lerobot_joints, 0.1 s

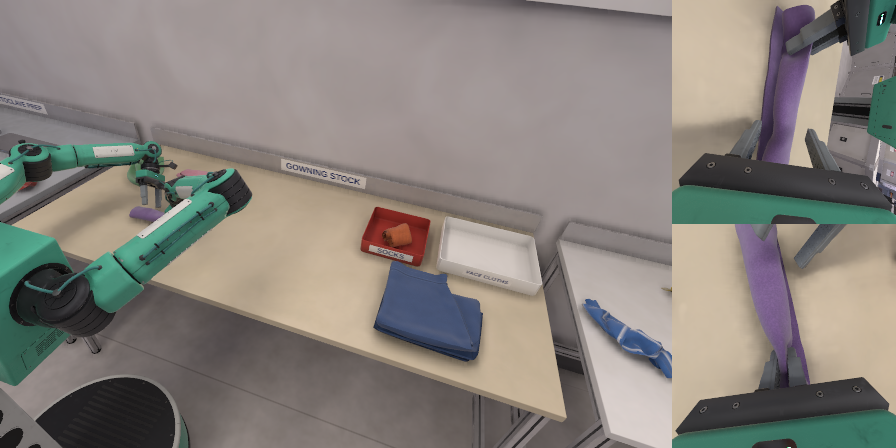R joints 109 25 -123 98 -78 40 -24, 630 -38 29, 20 36 -91, 98 -3 20, 12. L joints 93 14 -111 46 -36 103 -55, 660 100 55, -63 -33 -70, -75 3 67, 64. Torso joints 531. Base. Camera -236 -860 901, 76 18 -62, 29 -96 7
{"right_j1.pos": 109.0, "right_j2.pos": 25.4, "right_j3.pos": -123.2, "right_j4.pos": 98.4, "right_j5.pos": -77.5, "right_j6.pos": 39.7, "right_j7.pos": -24.5, "right_grip.pos": 10, "left_j1.pos": 92.5, "left_j2.pos": 14.5, "left_j3.pos": -111.0, "left_j4.pos": 46.4, "left_j5.pos": -35.8, "left_j6.pos": 102.6, "left_j7.pos": -54.6, "left_grip.pos": 59, "t1.pos": 531.0, "forward.pos": 0.0, "left.pos": 0.0, "turn_left.pos": 0.0}

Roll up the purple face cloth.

{"right_j1.pos": 109.1, "right_j2.pos": 25.4, "right_j3.pos": -123.1, "right_j4.pos": 98.4, "right_j5.pos": -77.4, "right_j6.pos": 39.8, "right_j7.pos": -24.4, "right_grip.pos": 7, "left_j1.pos": 95.8, "left_j2.pos": 17.6, "left_j3.pos": -111.4, "left_j4.pos": 53.8, "left_j5.pos": -38.5, "left_j6.pos": 95.1, "left_j7.pos": -54.7, "left_grip.pos": 59, "t1.pos": 529.8, "forward.pos": 0.0, "left.pos": 0.1, "turn_left.pos": 0.0}
